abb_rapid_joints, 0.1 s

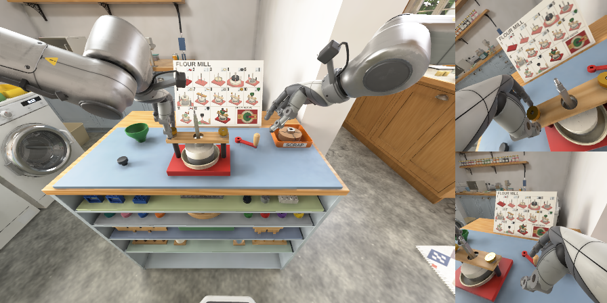R joints 116 85 -95 121 -83 42 -102, 519 -112 183, 0 58 -82, 100 -1 0, 28, tips 14 20 134, 17 81 135, 6 47 80, -11 44 71. L joints 137 73 -117 140 80 -65 102, 533 177 144, -1 -1 -100, -98 -17 1, 22, tips 14 -24 134, 17 -78 135, 7 -47 80, -11 -43 71. Torso joints 554. Camera 140 1 383, 77 1 -63, 2 -100 0
T_ROB_R: MoveAbsJ [116.5,84.5,-94.7,120.8,-82.7,41.7,-101.6], vmax, fine, tool0;
T_ROB_R: g_MoveTo 28.1;
T_ROB_R: Set_thumb [13.5,19.8,134.2];
T_ROB_R: Set_index [16.6,81.3,135.2];
T_ROB_R: Set_middle [6.3,47.0,80.0];
T_ROB_R: Set_ring [-10.6,43.5,71.1];
T_ROB_L: MoveAbsJ [136.8,72.8,-117.0,139.6,80.4,-65.3,102.4], vmax, fine, tool0;
T_ROB_L: g_MoveTo 22.4;
T_ROB_L: Set_thumb [14.2,-24.0,133.9];
T_ROB_L: Set_index [16.6,-77.9,135.4];
T_ROB_L: Set_middle [6.7,-47.3,80.2];
T_ROB_L: Set_ring [-11.0,-43.5,71.2];
Set_torso [553.6];

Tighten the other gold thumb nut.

T_ROB_R: MoveAbsJ [116.5,84.5,-94.7,120.9,-82.7,41.7,-101.5], vmax, fine, tool0;
T_ROB_R: g_MoveTo 28.5;
T_ROB_R: Set_thumb [13.7,20.3,134.3];
T_ROB_R: Set_index [16.5,81.1,135.2];
T_ROB_R: Set_middle [6.2,47.2,79.3];
T_ROB_R: Set_ring [-10.6,43.7,70.8];
T_ROB_L: MoveAbsJ [138.0,69.1,-116.8,139.0,83.3,-71.1,112.7], vmax, fine, tool0;
T_ROB_L: g_MoveTo 21.7;
T_ROB_L: Set_thumb [14.1,-23.2,133.8];
T_ROB_L: Set_index [16.5,-77.6,135.4];
T_ROB_L: Set_middle [6.7,-47.5,80.3];
T_ROB_L: Set_ring [-10.9,-43.9,71.5];
